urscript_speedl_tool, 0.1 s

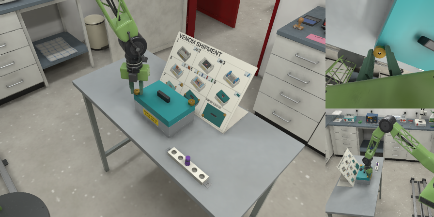R -117 710 857, 0 100 0, 99 0 -16, 28. Base. Camera 818, -1 68 73, 100 1 0

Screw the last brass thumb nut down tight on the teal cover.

speedl(in_tool([-0.003, 0.005, 0.000, 0.01, 0.00, 1.53]), a=5)
rq_move(255)
set_base([0.000, 0.000, 0.00])
